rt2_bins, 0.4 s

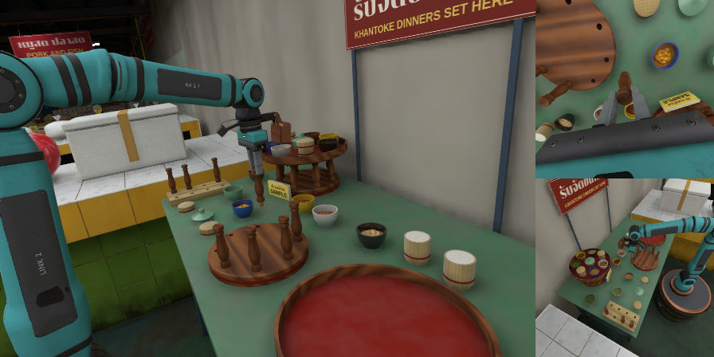R 621 181 191, 0 1 -100, 0 100 1, 25. Base. Camera 233 -664 465, 42 85 -31, 87 -48 -13

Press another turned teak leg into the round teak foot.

0 134 64 125 128 128 128 254 128 128 128
